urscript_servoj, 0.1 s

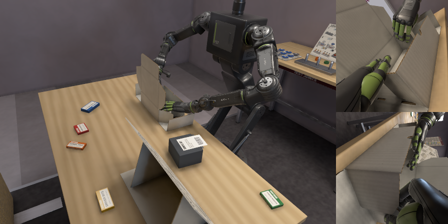R joints 34 54 -64 107 44 -23 -45, 488 -159 48, 70 -3 -72, 5 100 2, 0, tips 15 39 124, 23 51 125, 4 52 124, -12 52 121, -28 50 110. L joints 54 49 -95 98 27 -4 36, 452 87 13, 20 -33 -92, -55 74 -39, 28, tips 55 -106 71, 27 -143 97, 4 -154 102, -15 -131 110, -35 -113 96. Torso joints 470. Base. Camera 1045 998 729, -44 -72 -53, -87 50 3
servoj([0.5983, 0.9369, -1.1234, 1.8653, 0.7673, -0.4043, -0.7911]) # right
rq_move(255) # right
set_thumb([0.015, 0.039, 0.124]) # right
set_index([0.023, 0.051, 0.125]) # right
set_middle([0.004, 0.052, 0.124]) # right
set_ring([-0.012, 0.052, 0.121]) # right
set_little([-0.028, 0.050, 0.110]) # right
servoj([0.9395, 0.8558, -1.6631, 1.7132, 0.4629, -0.0633, 0.6276]) # left
rq_move(181) # left
set_thumb([0.055, -0.106, 0.071]) # left
set_index([0.027, -0.143, 0.097]) # left
set_middle([0.004, -0.154, 0.102]) # left
set_ring([-0.015, -0.131, 0.110]) # left
set_little([-0.035, -0.113, 0.096]) # left
set_torso([0.470])
set_base([0.000, 0.000, 0.0000])

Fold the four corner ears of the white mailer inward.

servoj([0.6014, 0.9305, -1.1341, 1.8492, 0.7772, -0.4049, -0.7969]) # right
set_thumb([0.023, 0.062, 0.114]) # right
set_index([0.020, 0.037, 0.119]) # right
set_middle([0.005, 0.047, 0.122]) # right
set_ring([-0.012, 0.051, 0.121]) # right
servoj([0.7436, 0.8451, -1.4676, 1.6758, 0.3217, -0.0260, 0.5379]) # left
rq_move(173) # left
set_thumb([0.057, -0.103, 0.075]) # left
set_ring([-0.016, -0.131, 0.110]) # left
set_little([-0.035, -0.113, 0.097]) # left
